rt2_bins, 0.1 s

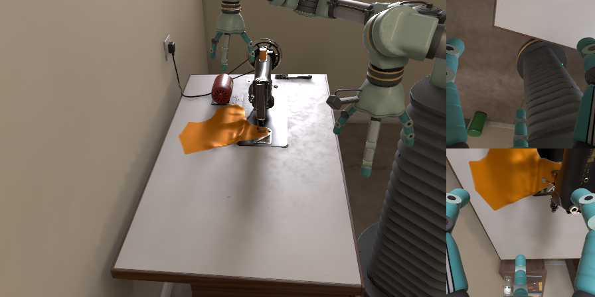R 396 -652 271, 14 7 -99, -15 99 4, 135, tips 0 -76 147, 66 38 147, -66 38 147. L 523 -33 324, 0 0 -100, 0 -100 0, 142, tips 0 82 147, 71 -41 147, -71 -41 147. Camera 1141 318 829, -46 -65 -60, -79 62 -6

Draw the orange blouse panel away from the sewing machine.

0 138 121 114 126 130 139 43 128 130 127 126 127 127 130 127 127 128 128 128 128 128 128 0 128 128 128 128 128 128 128 128 128
